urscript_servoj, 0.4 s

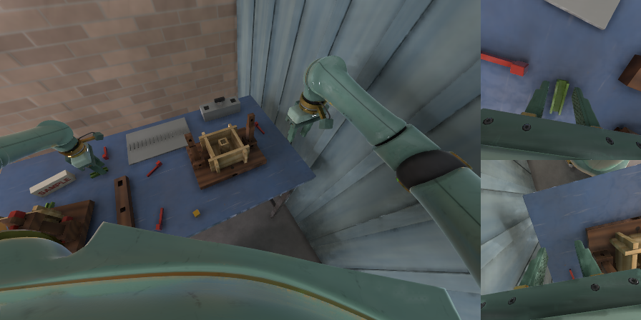R joints 67 19 -58 82 109 -133 66, 521 -119 197, 0 0 -100, -57 82 0, 45. L joints 49 70 -76 50 118 -69 128, 358 655 24, 0 0 -100, -71 -70 1, 38. Torso joints 390. Base. Camera 118 12 614, 54 9 -84, 17 -99 0
servoj([1.1635, 0.3390, -1.0165, 1.4326, 1.9055, -2.3298, 1.1493]) # right
rq_move(152) # right
servoj([0.8491, 1.2281, -1.3215, 0.8734, 2.0523, -1.1964, 2.2405]) # left
rq_move(166) # left
set_torso([0.390])
set_base([0.000, 0.000, 0.0000])

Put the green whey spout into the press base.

servoj([0.8342, 1.1988, -1.3190, 0.8302, 2.0576, -1.1810, 2.2216]) # left
rq_move(234) # left
set_base([0.000, 0.000, -0.0001])
